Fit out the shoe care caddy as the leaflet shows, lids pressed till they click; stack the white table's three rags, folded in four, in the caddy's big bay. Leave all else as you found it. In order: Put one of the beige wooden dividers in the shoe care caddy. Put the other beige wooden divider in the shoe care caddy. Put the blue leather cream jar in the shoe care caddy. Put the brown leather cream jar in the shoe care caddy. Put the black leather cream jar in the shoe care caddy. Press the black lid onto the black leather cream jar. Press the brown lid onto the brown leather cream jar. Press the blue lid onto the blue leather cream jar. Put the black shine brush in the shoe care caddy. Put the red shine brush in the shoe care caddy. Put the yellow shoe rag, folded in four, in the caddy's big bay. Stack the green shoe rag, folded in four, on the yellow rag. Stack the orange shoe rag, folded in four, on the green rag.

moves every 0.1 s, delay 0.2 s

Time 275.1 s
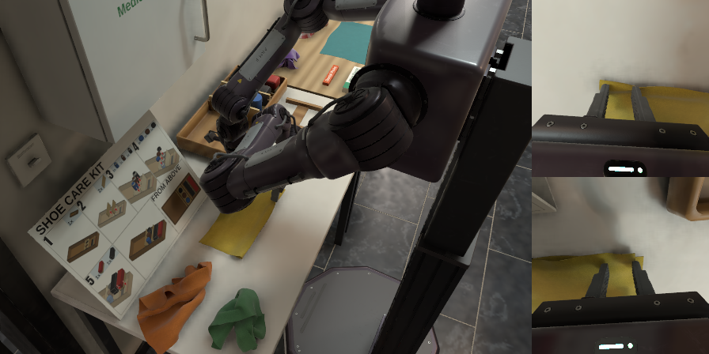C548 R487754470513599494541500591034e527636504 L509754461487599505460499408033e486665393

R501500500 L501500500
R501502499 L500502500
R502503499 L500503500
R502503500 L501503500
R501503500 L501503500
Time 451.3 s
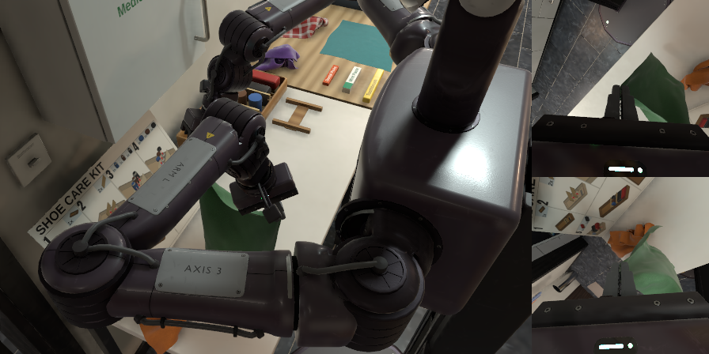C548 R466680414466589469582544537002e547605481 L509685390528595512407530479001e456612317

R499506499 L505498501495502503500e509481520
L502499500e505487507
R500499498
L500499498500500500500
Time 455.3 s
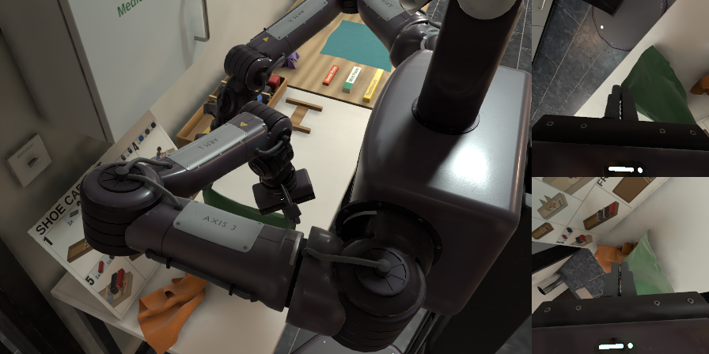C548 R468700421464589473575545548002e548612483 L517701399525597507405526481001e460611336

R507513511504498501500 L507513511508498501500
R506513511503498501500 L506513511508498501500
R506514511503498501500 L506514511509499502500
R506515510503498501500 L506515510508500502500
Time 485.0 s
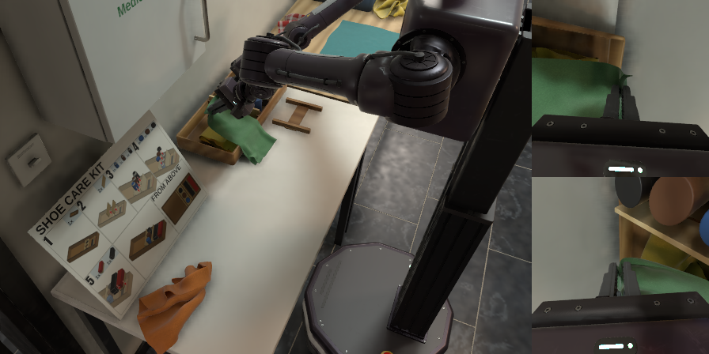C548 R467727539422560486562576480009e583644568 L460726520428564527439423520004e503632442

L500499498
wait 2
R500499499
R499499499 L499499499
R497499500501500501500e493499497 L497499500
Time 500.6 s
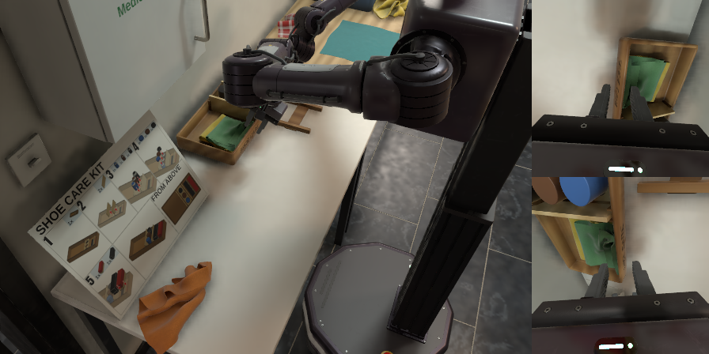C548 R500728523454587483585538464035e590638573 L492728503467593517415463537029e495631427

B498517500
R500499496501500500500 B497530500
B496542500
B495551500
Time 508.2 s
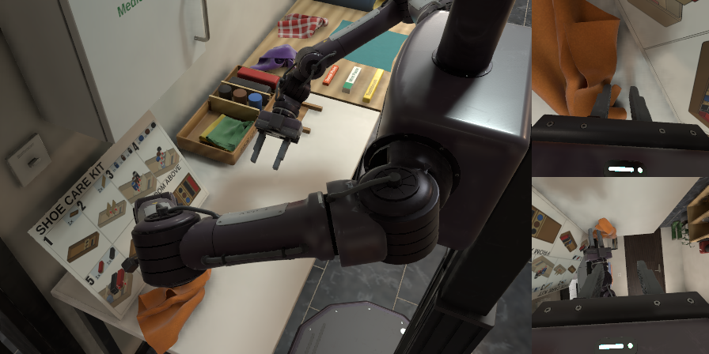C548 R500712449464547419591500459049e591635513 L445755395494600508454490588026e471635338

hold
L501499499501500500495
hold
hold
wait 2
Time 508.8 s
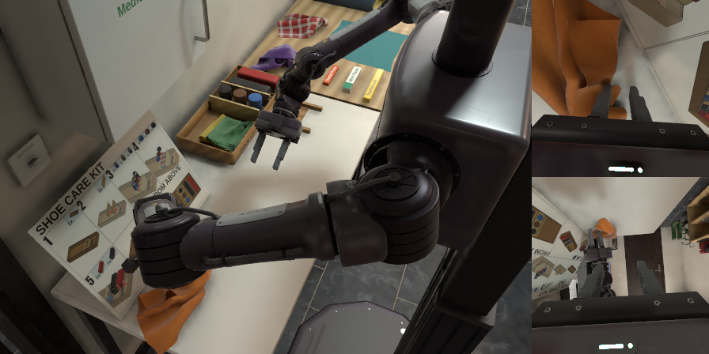C548 R500712450464547419591500459049e591635513 L445755395494599508454490588026e471635337

hold
L501500499500500500495
hold
L500499499500500500496
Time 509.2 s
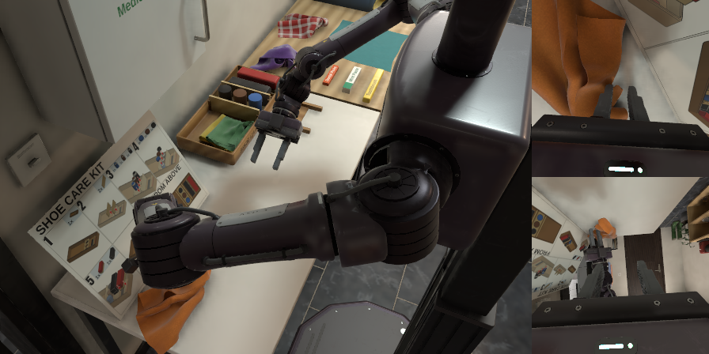C548 R500712449464547419591500459049e591635513 L445755395494599508454490588021e471635337

L500499499
L501500499500500500496
L502500497
L502499496500500500497
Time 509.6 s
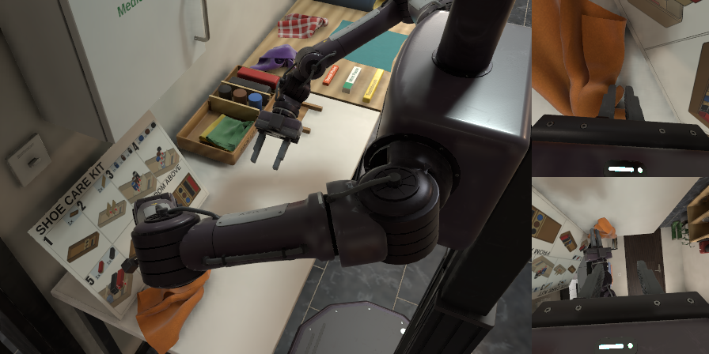C548 R500712449464547419591500459049e591635513 L445755395494599508454490588012e471635338

L502499496
L502500496500500500497
L503500496
L503500496
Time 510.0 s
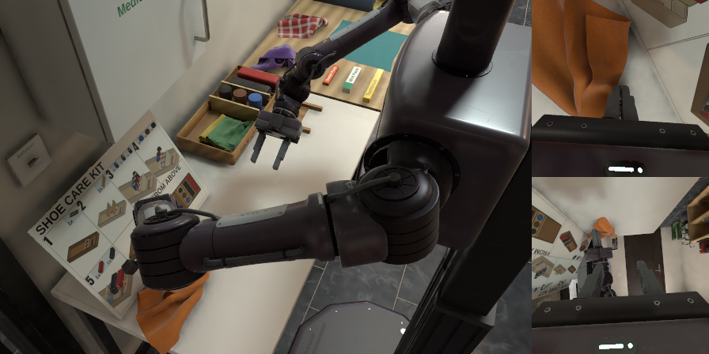C548 R500712449464547419591500459049e591635513 L445755394494600508454490588002e471635337

L502500496500500500504
L502500496
hold
hold
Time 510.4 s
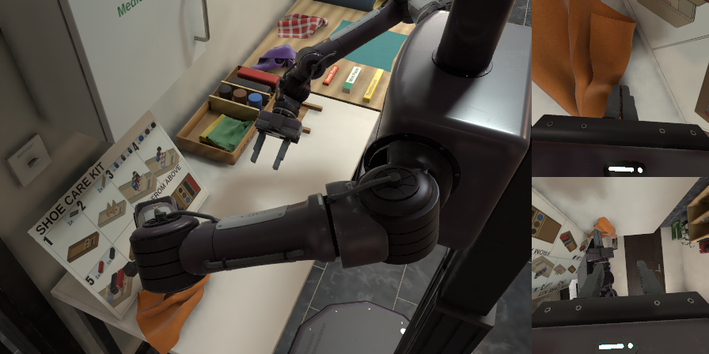C548 R500712450464547419591500459049e591635513 L446755393494600508454490588001e471635335

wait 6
L501498499
L501493500
L501489501
L502485501
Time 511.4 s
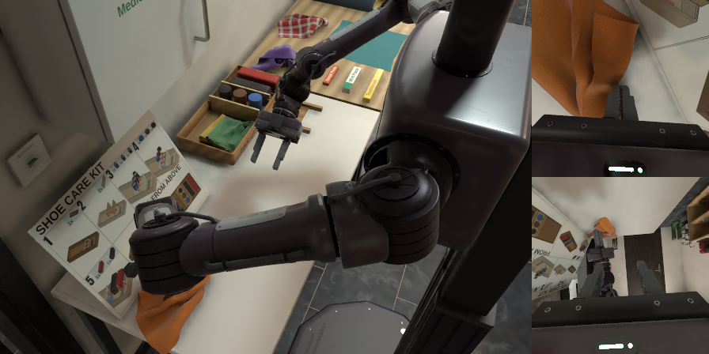C548 R500712449464547419591500459049e591635513 L447755392495600508454490588001e471635335

L502483501e498489498
L503482501e498488498
L503481501500499500500e498489498
L504479502501498499500
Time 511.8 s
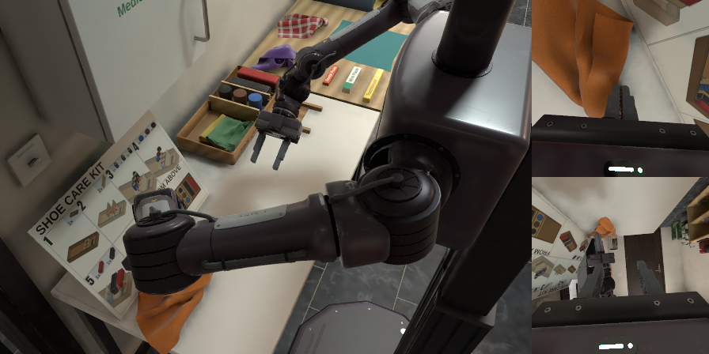C548 R500712449464547419591500459049e591635513 L447748393494600508454490588001e470631333

L507477502501497498500
L508474502501496498500
L509473502502495497500
L509473503502495497500
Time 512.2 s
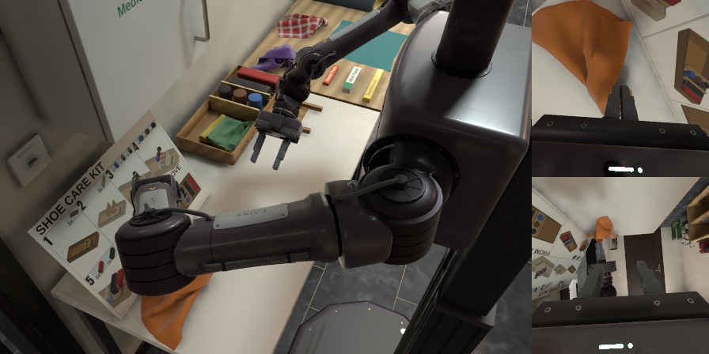C548 R500712449464547419591500459049e591635513 L449739394496599509450490586001e469626330

L510473503502495497500
L509473503502495497500
L509473503501495497500
L512473503501495497500e500488496
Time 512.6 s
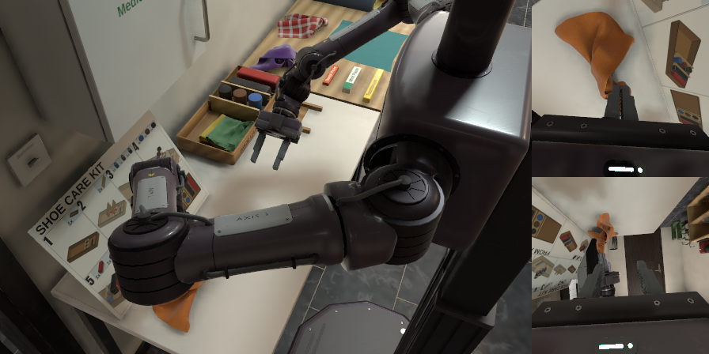C548 R500712449464547419591500459049e591635513 L453726396499599512443489582001e469621325

L513474504502495497500e501489495
L514475505502494496500e500491494
L515475506502494496500
L515476506502494497500
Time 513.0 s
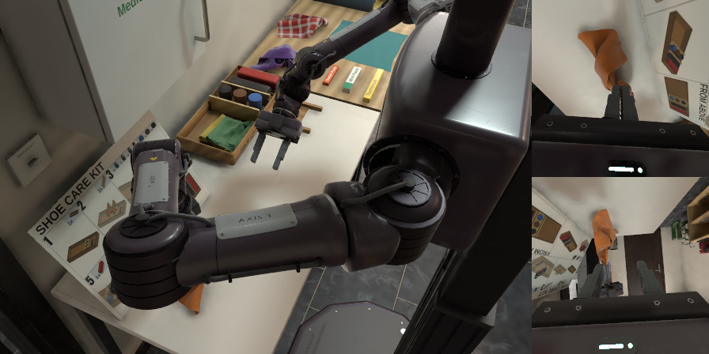C548 R500711450464547419591500459049e591636513 L458715398502599515437490577001e470616321

L515476505502494497500
L515475506502494497500
L516475506502494496500
L516476506502494496500
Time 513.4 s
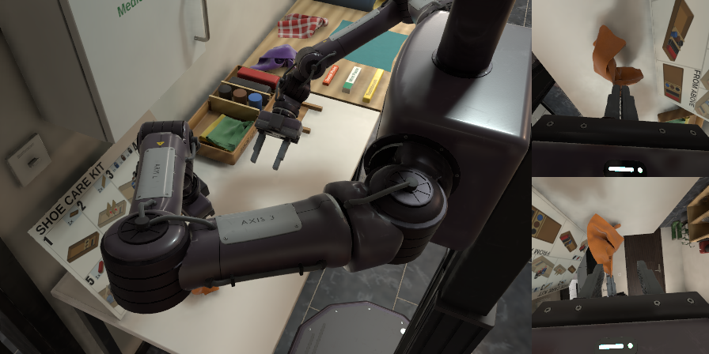C548 R500712449464547419591500459049e591635513 L465704401506598518429491570001e471613319

L515476506502494497500
L515476506502495497500
L514477505502495497500e501491497
L513478505503494496500
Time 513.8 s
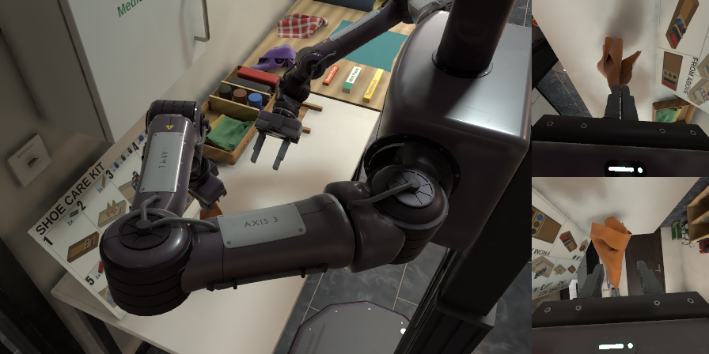C548 R500712449464547419591500459049e591635513 L471693404509597522423493563001e471610317

L511478505503494496500
L510478504502494497500
L510479504502494497500
L510480504502494497500
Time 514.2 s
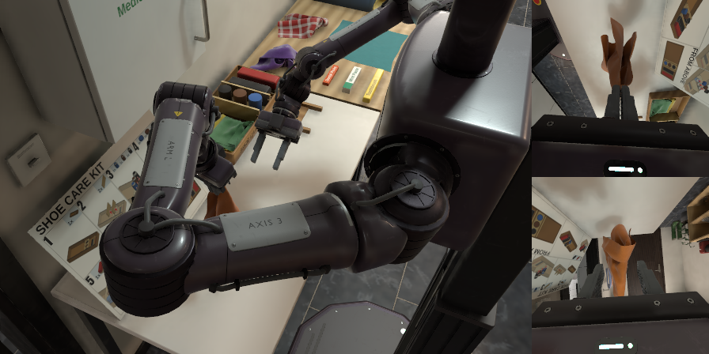C548 R500712449464547419591500459049e591635513 L476683407512596527417495555001e472607315

L510480504502495497500
L509480504502495497500
L507481503502495497500
L505483501501497498500
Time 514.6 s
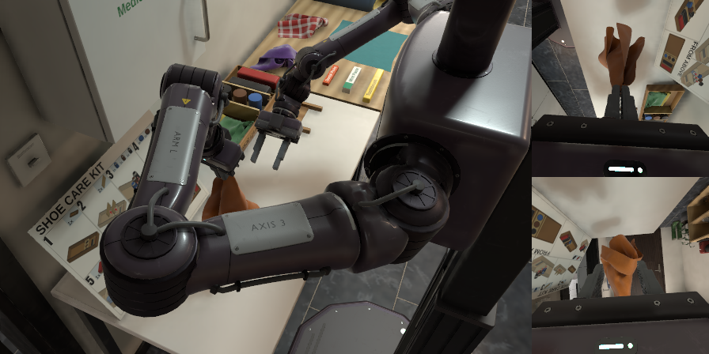C548 R500712449464547419591500459049e591635513 L481674409513594530412497548001e473605314

L504485500501498498500
L503485501501498498500
L502485501501498499500e502491501
L502487501501498499500e502491501
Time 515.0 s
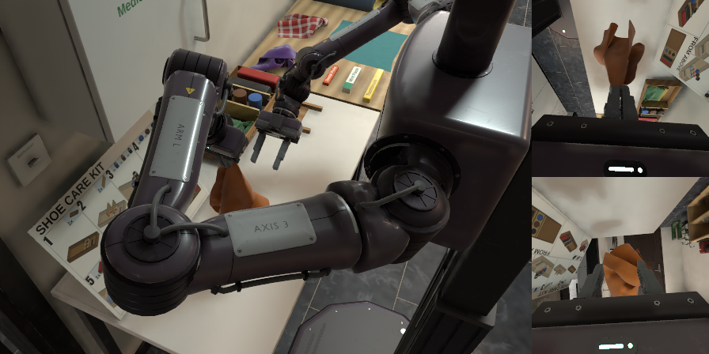C548 R500712449464547419591500459049e591635513 L482667410515593533410499543001e474603313

L503490500e500497501
L502494499500499500500
L501497499500499500500
hold
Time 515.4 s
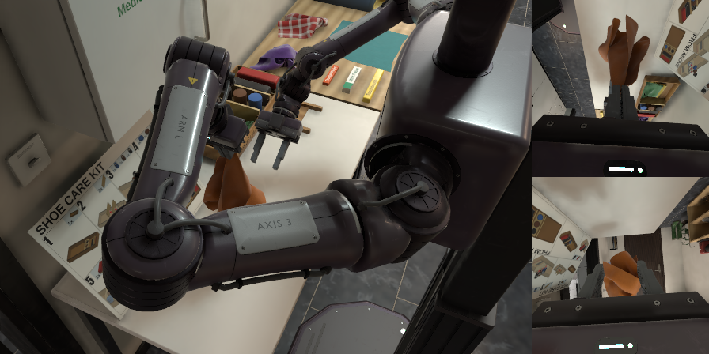C548 R500712450464547420591500459049e591635513 L483662411515593534409500541001e474601313

hold
hold
hold
hold
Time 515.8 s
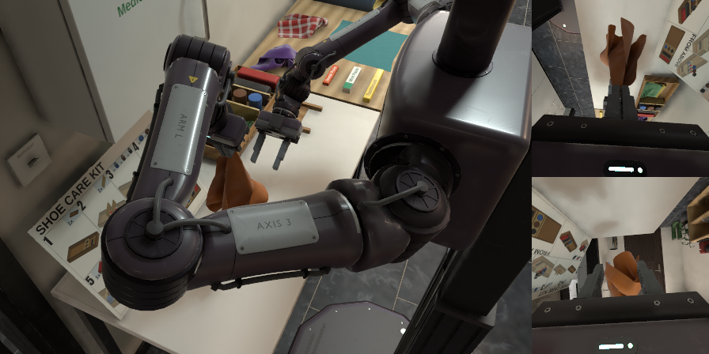C548 R500712449464547419591500459049e591635513 L483662411515593534409500541001e474600313

hold
hold
hold
hold
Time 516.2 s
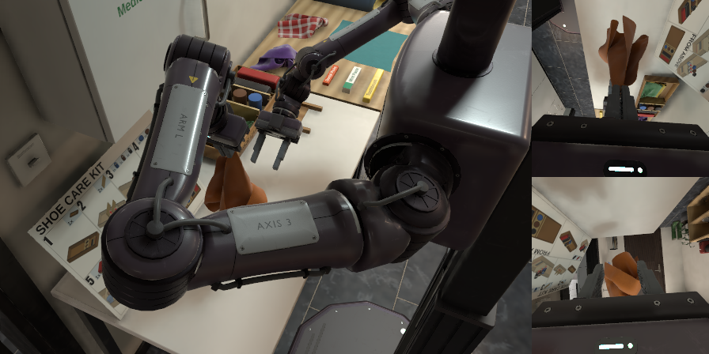C548 R500712449464547419591500459049e591635513 L483662411515593534409500541001e474600313

hold
hold
hold
hold
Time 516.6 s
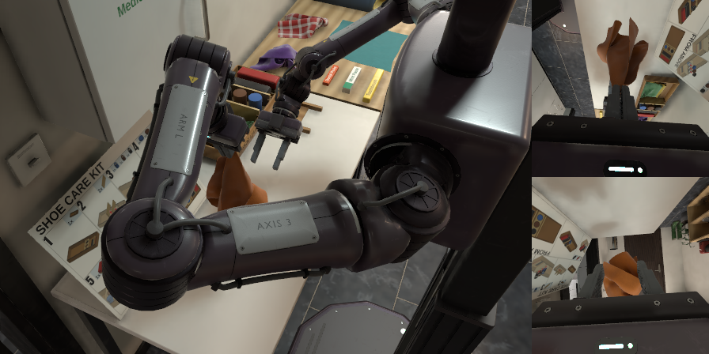C548 R500712449464547419591500459049e591635513 L483662411515593534409500541001e474600313

hold
hold
hold
hold
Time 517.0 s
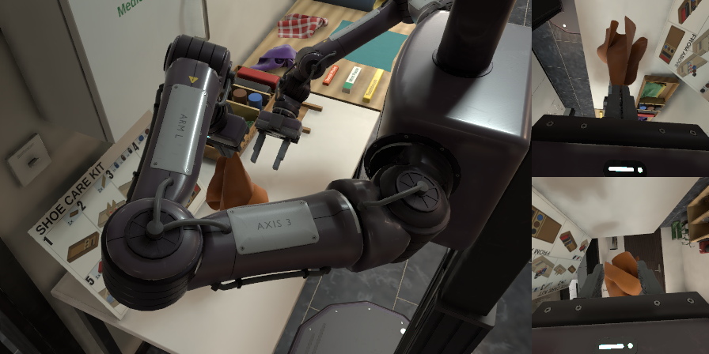C548 R500712449464547419591500459049e591635513 L483662411515593534409500541001e474600313

hold
hold
hold
hold
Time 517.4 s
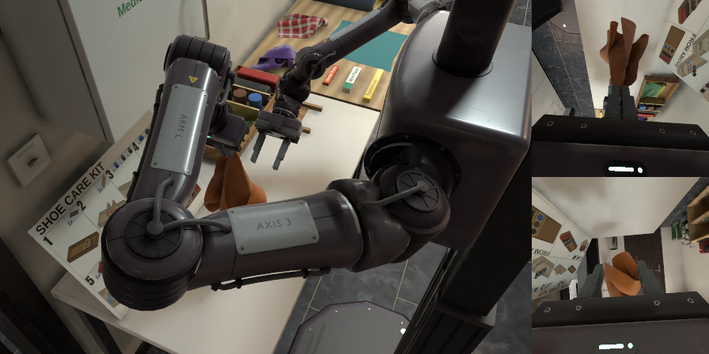C548 R500712449464547419591500459049e591635513 L483662411515593534409500541001e474600313

hold
hold
hold
hold
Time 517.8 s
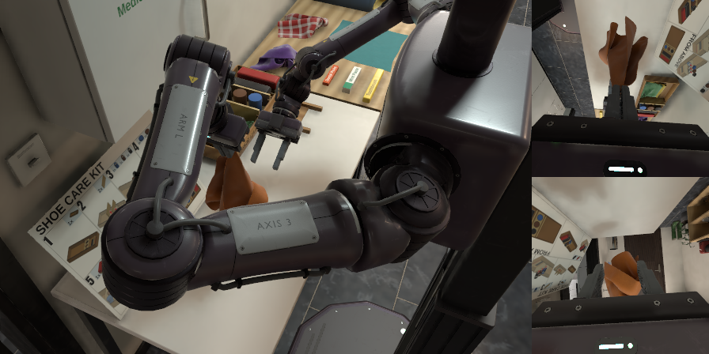C548 R500712449464547419591500459049e591635513 L483662411515593534409500541001e474600313

hold
hold
hold
hold
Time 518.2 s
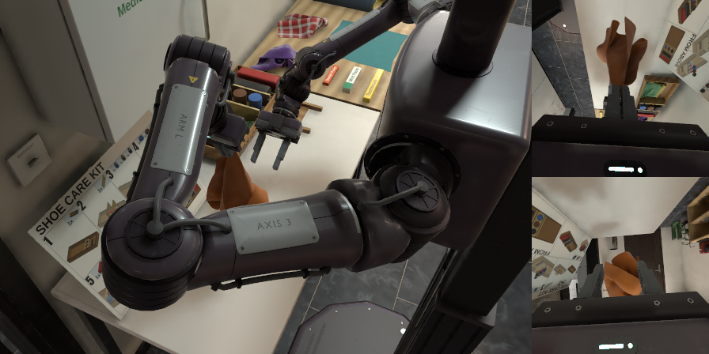C548 R500712449464547419591500459049e591635513 L483662411515593534409500541001e474600313

hold
hold
hold
hold
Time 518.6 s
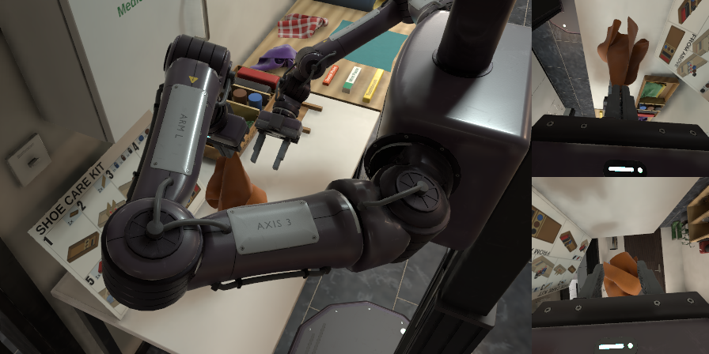C548 R500712449464547419591500459049e591635513 L483662411515593534409500541001e474600313

hold
hold
hold
hold
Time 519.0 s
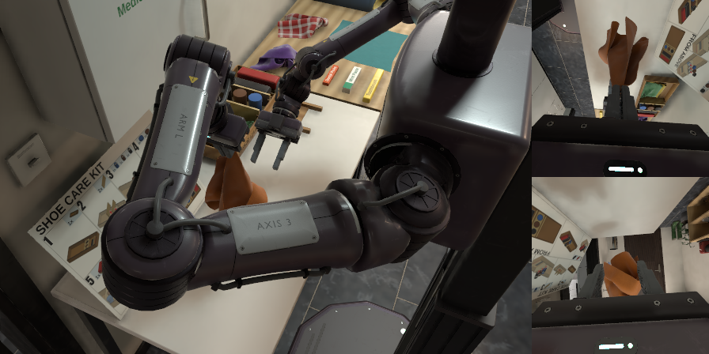C548 R500712449464547419591500459049e591635513 L483662411515593534409500541001e474600313

hold
hold
hold
hold
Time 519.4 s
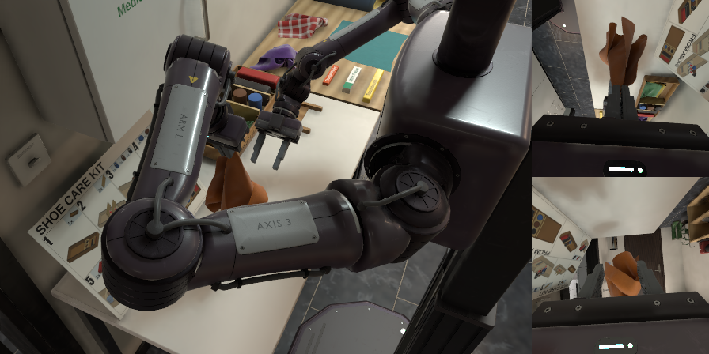C548 R500712449464547419591500459049e591635513 L483662411515593534409500541001e474600313

hold
L501499499500501500500
R501499499499499500500 L501499499500503500500
L501499499500505501500
R500500498499499500500 L501500499500507501500
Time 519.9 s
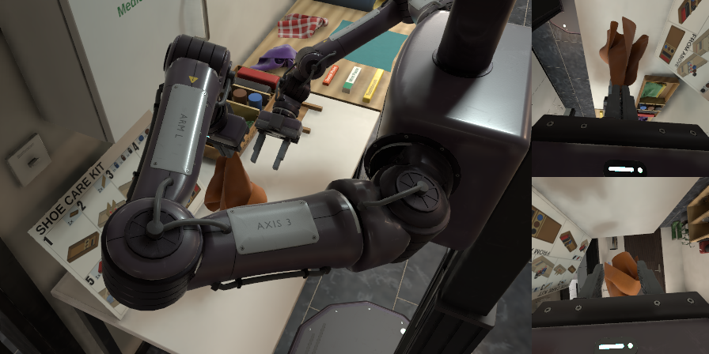C548 R500712449464547419591500459049e591635513 L483662411515593534409500542001e474600313

L501500498501509501500
R500500498499498501500 L501499498501509501500e502492503
R500499497499498501500 L501499499500509501500
R500499497499498500500 L501499500500511501500e500491506
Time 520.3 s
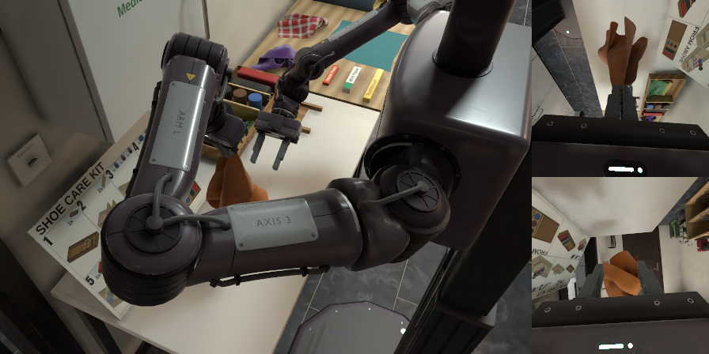C548 R500712449465546418592499460049e590636513 L483662411518593532414499551001e474600314

R500500498498498500500 L501500499500512501500
R500500498498498501500 L501499499501513501500
R500500497498498501500 L501499499501515501500
R500499497498498500500 L501499499500515502500
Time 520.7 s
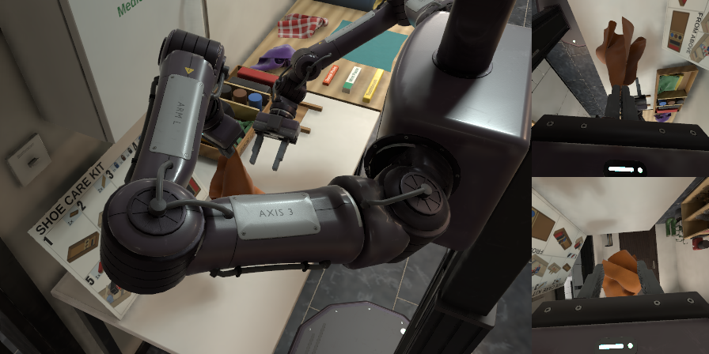C548 R500712449468543416593499464049e588637513 L483662411521593529424497564001e474596316

R500500498498498500500 L502499499500515502500
R500500498498497501500 L502500499501515502500e501489510
R500500497498497501500 L501500498501515502500e503485509
R500499497498498501500 L501499498501515502500
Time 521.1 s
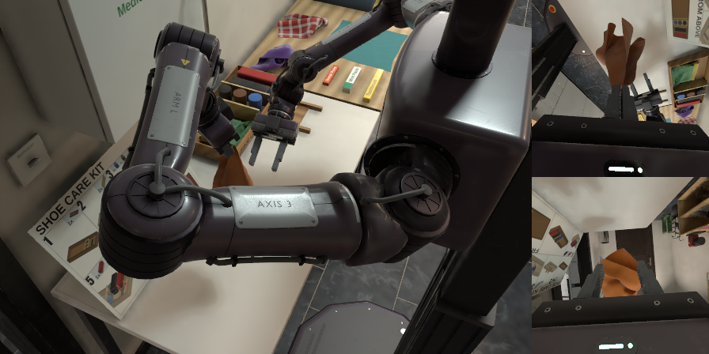C548 R499712448470540414594499467049e586638513 L483661411526594524441495580001e474594319

R500499497498498500500 L502499499500515502500
R500500497498498500500 L501499499500515501500
R500500497498498501500 L501499499500515501500
R500500497498497501500 L501499498501515502500e502491512
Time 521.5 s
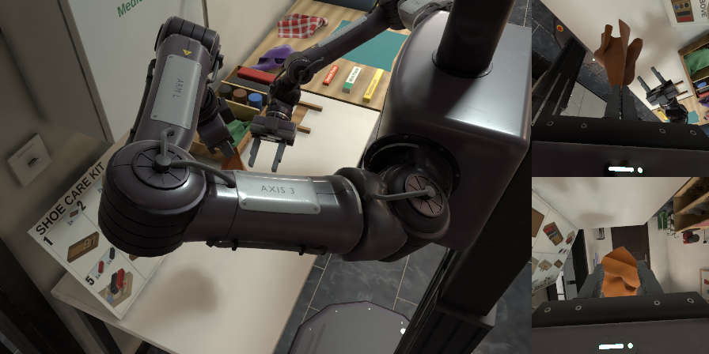C548 R499712447473537411595499470049e584639512 L484662411528594519461493592001e475589323

R500500498498497501500 L501500498501515502500
R499499497498498501500 L501500498500515502500e504487514
R499499497498498500500 L501499499500515502500e506483514
R500499498498497500500 L501499499501515501500
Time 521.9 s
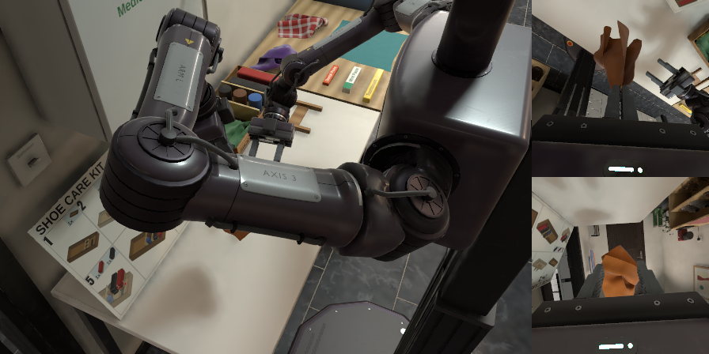C548 R499712446476534409597499474049e581640512 L484662411530595513484492598001e475586327

R500499498498497501500 L501500499501515501500
R500500497498498501500 L500500498500515502500
R500500497498498500500 L500499498500515502500
R500500497498498500500 L501499498501515502500
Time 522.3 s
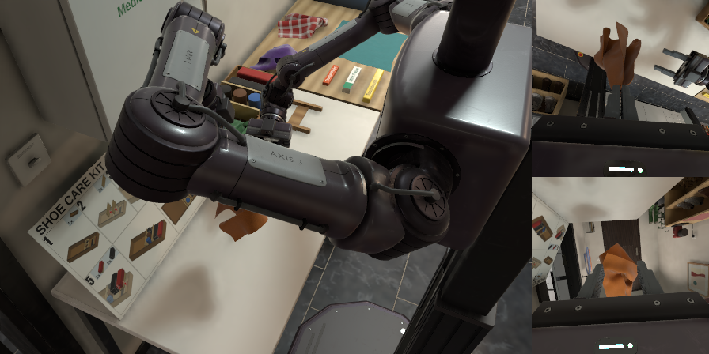C548 R498712446480530407598499478049e578641511 L484662411530595506507491599001e477581332

R500499497498498501500 L501499499501515502500e506490513
R500499497498498501500 L500500498500515501500
R500500497498497501500 L500499499500515501500
R500500497498497500500 L500500499500515502500
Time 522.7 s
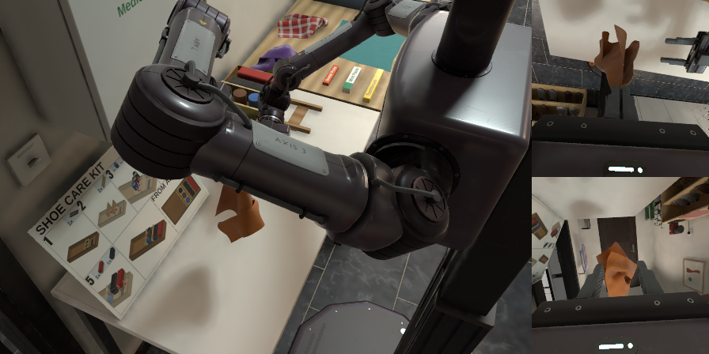C548 R498713445482527405598499481049e575642510 L483662411527596500531491595001e479577337

R499500497499498500500 L500500498501514502500
R500499497499498501500 L501499498501513501500
R500499497498498501500 L501499498500512501500
L501499498500510502500
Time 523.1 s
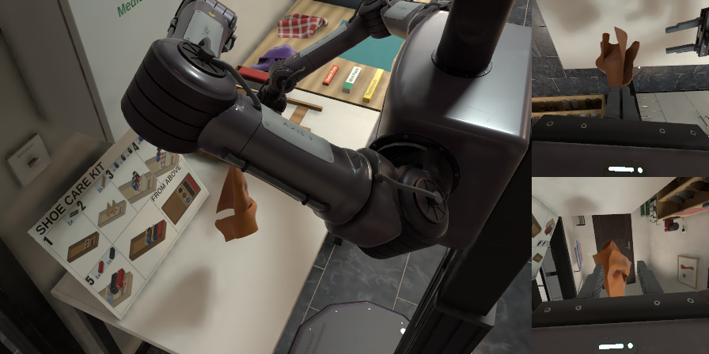C548 R498713444486524404599499485049e572643509 L483662411525597494551492585001e482574342

R500500498499499500500 L501499499501509501500
R500500498499498500500 L501500499501509501500
R500499497499498500500 L500500498500509501500
R500499497499499501500 L500500498500509501500
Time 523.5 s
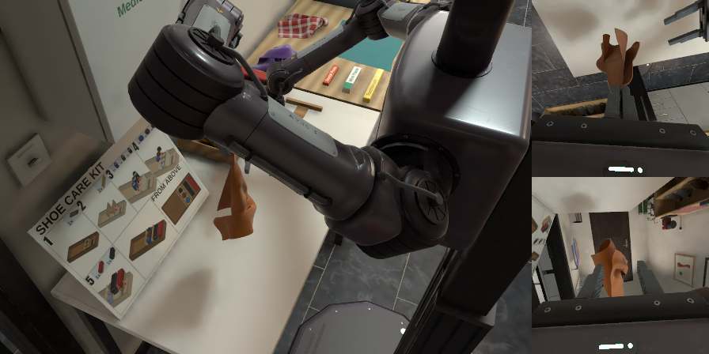C548 R497713444488522403599499487049e570643508 L483661411522597491565493576001e483571344

R500499498499499501500 L501499498500509501500
R501499498499498500500 L501499498500508501500
L501499498500507501500
R500500498499499500500 L501500499501507501500
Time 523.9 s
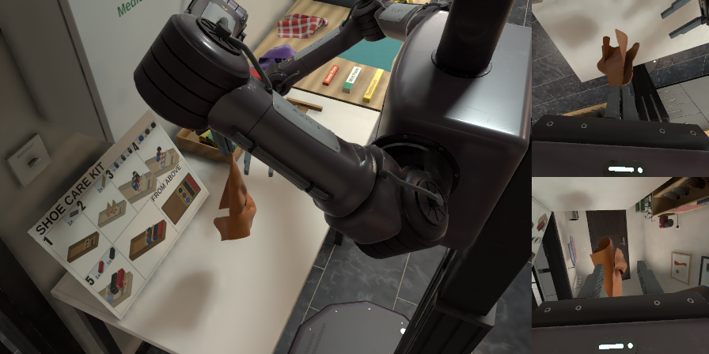C548 R497713443490520403599500490049e568644508 L483662411519597488575494566001e485570347

L501500499501506501500
L501499498500505500500
R501499498499499501500 L501499498500505500500
R501499497 L501499498500504501500
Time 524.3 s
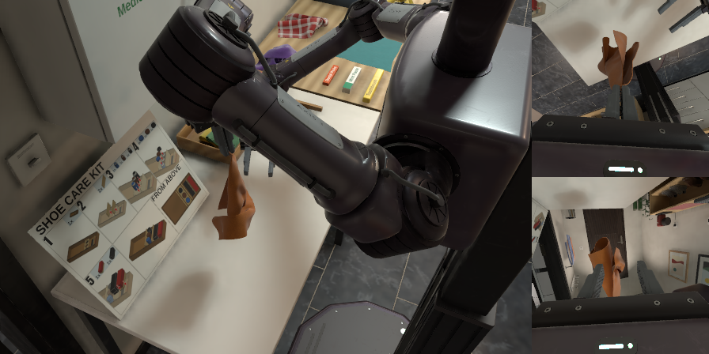C548 R497713443492518402600500492049e566644507 L483662411516598487582494558001e486569348

L501500498500504501500
hold
R500499499
hold
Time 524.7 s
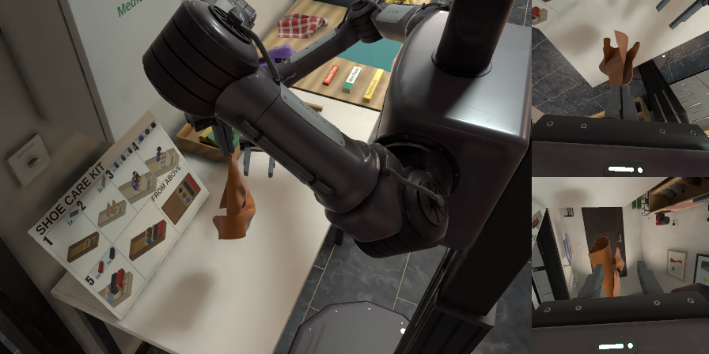C548 R497713443493517402600500493049e566644507 L483662411514598486585495552001e487568349

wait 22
R500500498
hold
hold
hold
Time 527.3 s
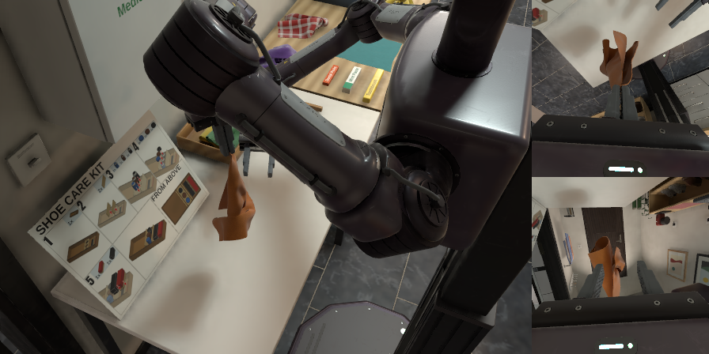C548 R497713443493517402600500492049e565644506 L483662411514598485586495552001e487568349

R501499498
R500499497500500500496
R499500493499500500500
R498500489498500500490
R498501485498501500500
R497502482498502500489
